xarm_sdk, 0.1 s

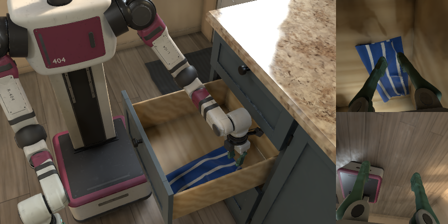R 466 -212 534, 0 0 -100, 0 -100 0, 100. L 409 446 522, 7 9 -99, 98 16 9, 26. Camera 913 -46 1506, -61 27 -74, 39 92 1
right.set_servo_cartesian([466.5, -212.1, 534.5, 180.0, 0.0, 0.0])
right.set_gripper_position(850)
left.set_servo_cartesian([408.9, 445.9, 522.2, 174.9, -4.1, 99.6])
left.set_gripper_position(223)

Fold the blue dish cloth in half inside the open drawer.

right.set_servo_cartesian([466.4, -212.1, 534.4, 180.0, 0.0, 0.0])
left.set_servo_cartesian([415.4, 465.4, 500.8, 178.2, -7.4, 101.5])
